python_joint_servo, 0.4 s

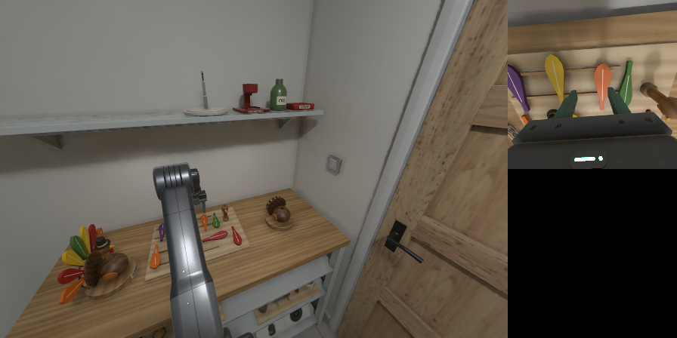R joints -3 61 46 0 74 2, 742 -28 945, -3 0 -100, 2 -100 0, 58. Torso joints 494. Base. Camera -81 -35 1569, 84 -34 -42, -37 -93 0
arm.servo_j([-0.055, 1.070, 0.802, -0.001, 1.293, 0.035])
arm.gripper.move(0.058)
torso.move(0.494)
base.move(0.000, 0.000, 0.000)

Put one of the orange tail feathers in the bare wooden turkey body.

arm.servo_j([-0.029, 1.106, 0.758, 0.000, 1.283, 0.000])
